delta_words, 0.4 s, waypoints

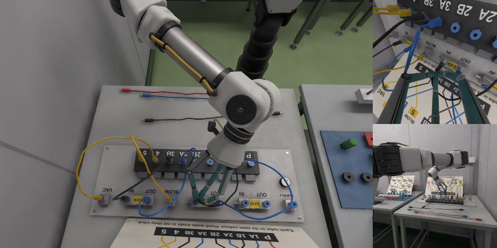R 24 552 54, -37 77 -53, 92 23 -30, 0, tips 0 -4 200, 2 3 201, -4 4 200. Base. Camera 654, -1 90 43, 100 1 0

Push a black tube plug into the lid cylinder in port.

R right 1 down 3 away 1 tipaway 0 open 6t500511496i487490493m511491494 B500500500
